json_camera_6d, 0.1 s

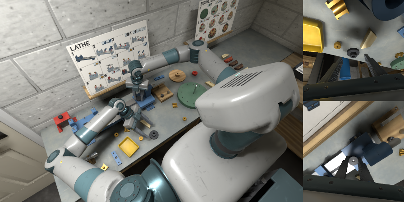R -84 -19 1028, -1 58 82, 99 14 -9, 32. L -18 172 939, 61 58 54, 26 -79 56, 80. Base. Camera 926, 1 -58 -82
{"right": {"position": [-0.084, -0.019, 1.028], "rotation": [0.166, -0.804, 0.571, 0.986, 0.142, -0.087], "gripper": 0.032}, "left": {"position": [-0.018, 0.172, 0.939], "rotation": [-0.747, 0.201, 0.634, 0.261, -0.787, 0.558], "gripper": 0.080}, "base": [0.000, 0.000, 0.000]}

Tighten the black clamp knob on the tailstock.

{"right": {"position": [-0.084, -0.019, 1.029], "rotation": [0.599, -0.649, 0.469, 0.801, 0.493, -0.340], "gripper": 0.030}, "left": {"position": [-0.018, 0.172, 0.939], "rotation": [-0.748, 0.201, 0.633, 0.261, -0.787, 0.559], "gripper": 0.080}, "base": [0.000, 0.000, 0.000]}
